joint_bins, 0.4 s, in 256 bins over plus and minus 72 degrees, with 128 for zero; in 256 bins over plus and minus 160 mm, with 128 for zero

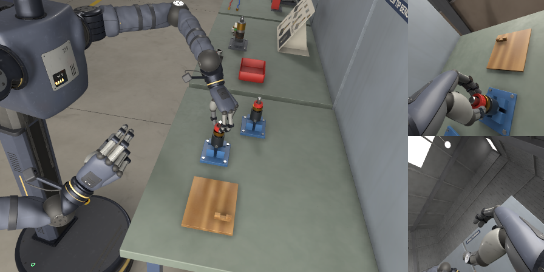R joints 19 74 -50 117 -126 -58 -108, 428 -204 304, 10 95 30, 68 -28 67, 62, tips 15 8 124, 23 85 125, 6 85 125, -10 40 66, -22 39 59. L joints 93 49 -102 101 76 -46 24, 585 165 131, 0 1 -100, -83 56 1, 26, tips 16 -26 124, 23 -65 125, 6 -68 125, -10 -41 58, -21 -41 52. Torso joints 727. Base. Camera 774 -728 797, -20 76 -62, 94 32 8

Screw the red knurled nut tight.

128 128 128 128 128 128 128 165 128 128 128 128 128 128 128 128 128 128 128 128 128 128 128 120 123 139 104 184 115 29 28 128 129 129 128 128 128 128 128 128 127 127 127 128 127 128 128 128 128 128
